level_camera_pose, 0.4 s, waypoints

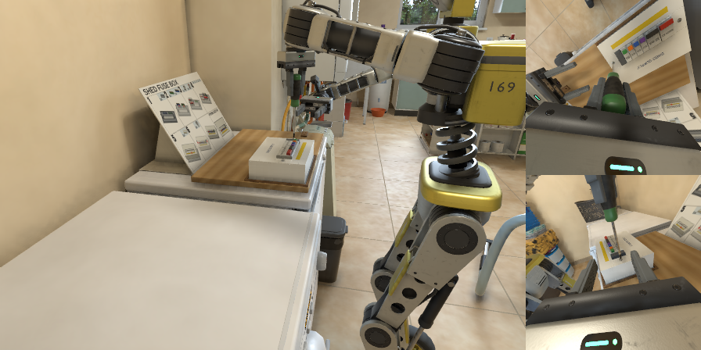R 151 279 1190, -44 14 -89, -90 0 44, 60. L 101 190 1110, 0 100 0, -86 0 -51, 29. Base. Camera 1277, 0 39 92, 100 1 0
R538570548456514411410500544060 L525547527500600500414500449029 B500500500

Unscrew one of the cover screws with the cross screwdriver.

L525548527500600500414500449019
